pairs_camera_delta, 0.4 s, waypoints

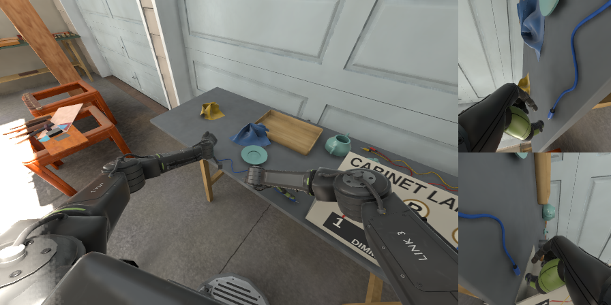R 273 169 672, 63 75 20, 60 -63 50, 11, tips 15 28 124, 15 65 125, 6 43 74, -10 40 66, -21 39 59. L -134 -41 872, -56 12 82, -59 63 -50, 11, tips 15 -28 124, 15 -65 125, 6 -44 75, -10 -40 67, -22 -39 60. Base. Head 17 46. Camera 643, 0 -70 -72

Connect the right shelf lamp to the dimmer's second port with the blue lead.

R: position x=-8 y=+29 z=+19 thumb thumb_x=+0 thumb_y=+0 thumb_z=+0 index index_x=+0 index_y=+0 index_z=+0 middle middle_x=+0 middle_y=+0 middle_z=+0 ring ring_x=+0 ring_y=+0 ring_z=+0 little little_x=+0 little_y=+0 little_z=+0 | L: position x=+3 y=+25 z=+25 rotation rx=+0.0 ry=-0.1 rz=-0.1 grip=+1 thumb thumb_x=+0 thumb_y=+0 thumb_z=+0 index index_x=+0 index_y=+0 index_z=+0 middle middle_x=+0 middle_y=+0 middle_z=+0 little little_x=+0 little_y=+0 little_z=+0 | base forward=+0 left=+0 turn_left=+0.0
